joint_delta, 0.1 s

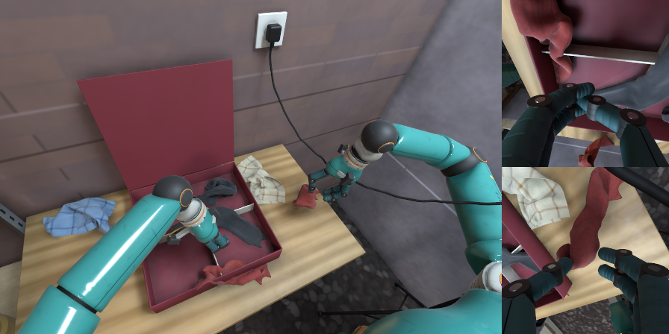R joints 108 68 -48 117 97 -93 -162, 485 -119 886, 14 22 -97, -52 -81 -26, 30, tips 0 -24 146, 12 23 147, -12 23 147. L joints 118 84 -78 109 120 -77 -131, 480 188 838, -12 -35 -93, 99 -1 -13, 0, tips 0 -3 141, 12 2 143, -12 1 143. Torso joints 300. Base. Camera 224 278 1447, 56 -34 -75, -43 -90 8

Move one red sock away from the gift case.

R498492497502502499497500t500500500i500500500m500500500 L500500500500500500500501t500479484i500518489m500517490
